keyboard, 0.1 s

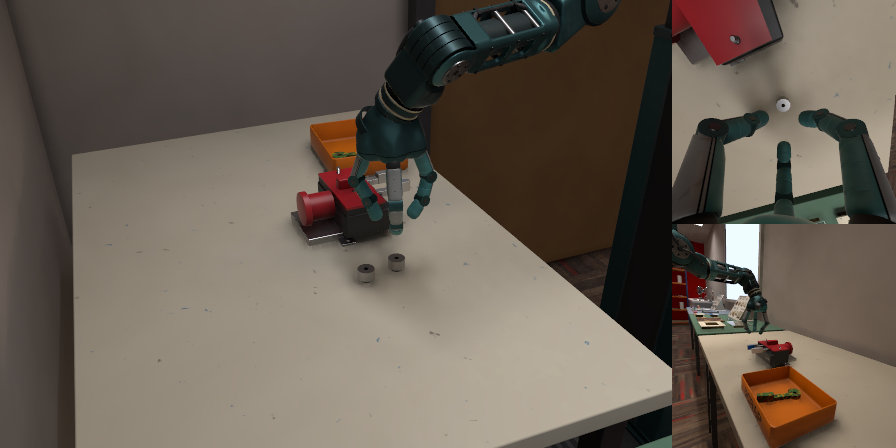R 68 444 808, 5 100 -3, 85 -6 -53, 42, tips 0 -30 152, 25 14 152, -25 14 152. Base. Camera 535, -2 49 87, 100 3 0

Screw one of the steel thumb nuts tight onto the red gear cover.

> f10 q8 j1
